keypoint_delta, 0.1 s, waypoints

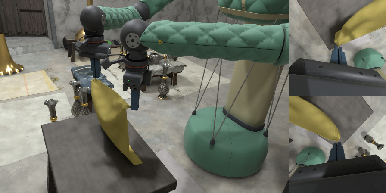R -172 351 832, 1 100 0, -98 1 18, 2. L -13 351 605, 1 100 1, 17 -1 98, 2. Camera 1055, 2 47 88, 100 -5 0

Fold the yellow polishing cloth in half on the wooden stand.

R464543480494500501503499499 L473543481499500493500499502
